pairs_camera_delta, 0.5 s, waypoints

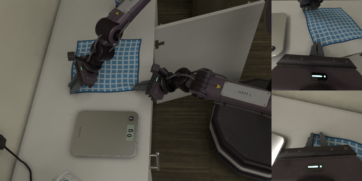R -240 -11 1212, -60 60 53, -31 -78 54, 20. L 9 -14 1190, -74 10 66, 33 -80 49, 3. Camera 1734, -8 -54 -84

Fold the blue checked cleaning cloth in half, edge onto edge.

R: position x=+2 y=+5 z=+9 rotation rx=+0.2 ry=+0.1 rz=-0.7 grip=-13 | L: position x=+0 y=+1 z=+2 rotation rx=-0.2 ry=+0.6 rz=-0.8 grip=+3
